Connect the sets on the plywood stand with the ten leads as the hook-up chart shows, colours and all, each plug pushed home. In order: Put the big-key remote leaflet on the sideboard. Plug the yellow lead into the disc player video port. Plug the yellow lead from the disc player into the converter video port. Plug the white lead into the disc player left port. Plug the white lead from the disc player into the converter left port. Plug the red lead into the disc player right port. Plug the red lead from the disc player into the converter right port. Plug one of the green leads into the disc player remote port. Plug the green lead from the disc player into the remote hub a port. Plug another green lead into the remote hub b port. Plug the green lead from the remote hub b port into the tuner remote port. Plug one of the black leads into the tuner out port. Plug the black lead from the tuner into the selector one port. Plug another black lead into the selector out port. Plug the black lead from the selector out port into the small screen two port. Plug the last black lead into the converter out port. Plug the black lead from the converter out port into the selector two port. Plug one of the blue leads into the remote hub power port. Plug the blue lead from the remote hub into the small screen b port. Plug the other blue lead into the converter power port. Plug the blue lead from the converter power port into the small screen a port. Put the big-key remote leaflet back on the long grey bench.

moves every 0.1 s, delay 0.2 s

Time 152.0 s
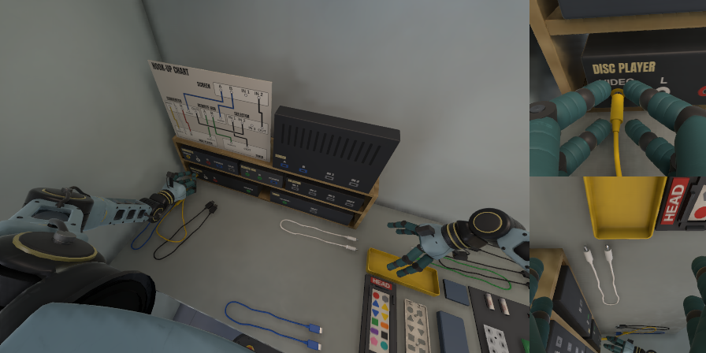C549 R592651310454587519463501407112t519434631i519566631m481566631r481434631e616575230 L425668390531533589593509464006t519510631i519488631m481488632r481513631e405586298 E526549

Li500506500m500506500r500495500
Lt500497499i500504498m500505498r500496498
Lt500490494i500516491m500517490r500483491
Lt500481488i500528481m500530480r500471481
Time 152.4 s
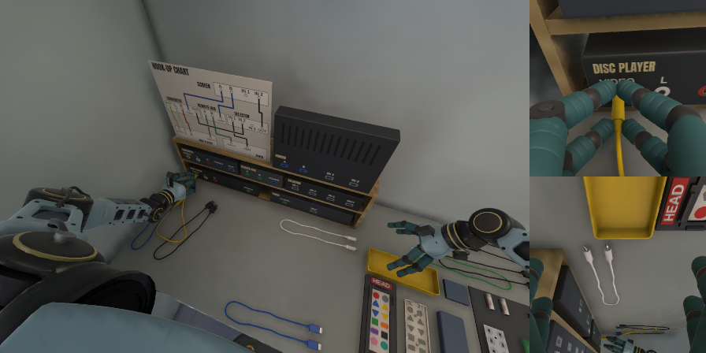C549 R592651311454587519463501407112t519434631i519566631m481566631r481434631e616575230 L425668390531533589593509464000t519506632i519492632m481491632r481510632e405586298 E526549

Lt500474483i500537472m500539471r500461472
hold
Lm500537472r500463473
Lm500532475r500468475
